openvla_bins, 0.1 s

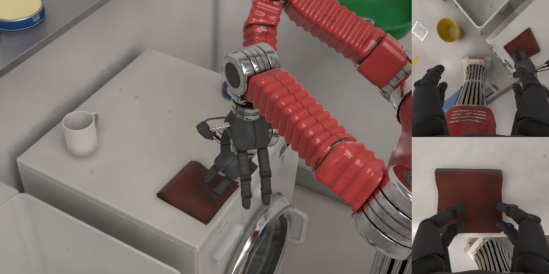R 25 106 1508, -37 52 77, 53 -56 63, 58, tips 18 -37 147, 18 37 147, -18 37 147, -18 -37 146. L 72 64 1168, -1 74 67, -25 -65 72, 126, tips 18 74 147, 18 -74 147, -18 -74 147, -18 74 147. Camera 1973, 1 -74 -67

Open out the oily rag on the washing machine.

128 130 130 128 128 128 118 128 128 128 128 128 128 128 128 128 128 128 128 128 128 128 128 128 128 255 128 128 128 128 128 128 128 128 128 128 128 128
